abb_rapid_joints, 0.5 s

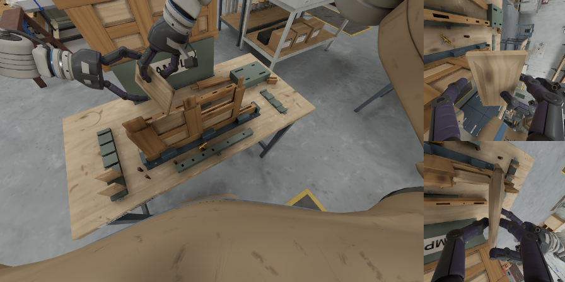R joints 114 -2 -97 66 -52 31 53, 461 105 351, 2 59 -81, -54 69 49, 13, tips 0 -16 145, 0 14 146. L joints 97 56 -95 102 -29 30 -96, 478 139 334, 18 -87 -46, 23 -42 88, 105, tips 0 63 146, 0 -59 147. Torso joints 516. Base. Camera 108 -6 608, 47 -7 -88, -13 -99 0
T_ROB_R: MoveAbsJ [113.9,-2.2,-97.5,66.0,-51.8,31.2,52.9], vmax, fine, tool0;
T_ROB_R: g_MoveTo 13.2;
T_ROB_R: Set_thumb [0.0,-15.9,144.9];
T_ROB_R: Set_index [0.0,13.9,145.8];
T_ROB_L: MoveAbsJ [97.2,55.8,-95.2,101.7,-29.3,29.8,-96.0], vmax, fine, tool0;
T_ROB_L: g_MoveTo 105.2;
T_ROB_L: Set_thumb [0.0,62.7,145.9];
T_ROB_L: Set_index [0.0,-59.1,147.2];
Set_torso [516.2];
Set_base [0.0,0.0,0.0];

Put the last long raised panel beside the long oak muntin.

T_ROB_R: MoveAbsJ [113.9,-2.3,-97.5,66.0,-51.9,31.2,52.9], vmax, fine, tool0;
T_ROB_R: g_MoveTo 0.0;
T_ROB_R: Set_thumb [0.0,9.2,131.3];
T_ROB_R: Set_index [0.0,-22.3,122.9];
T_ROB_L: MoveAbsJ [98.1,57.4,-95.0,101.9,-30.2,31.4,-96.3], vmax, fine, tool0;
T_ROB_L: g_MoveTo 103.5;
T_ROB_L: Set_thumb [0.0,60.1,146.0];
T_ROB_L: Set_index [0.0,-60.0,147.0];
